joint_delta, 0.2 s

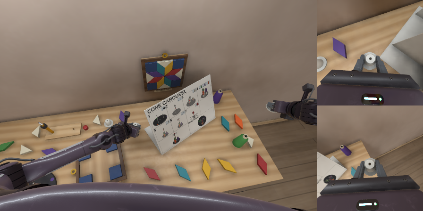R joints 40 82 -65 91 -22 -14 -84, 565 -507 260, 67 -9 -74, -13 -99 0, 32. L joints 14 42 -59 87 -2 -30 -124, 503 171 60, 61 -18 -77, -27 -96 0, 33. Torso joints 930. Base. Camera 127 4 830, 57 5 -82, 8 -100 0

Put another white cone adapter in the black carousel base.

R481560494590518474533468 L513555516568429511512467 B500500500
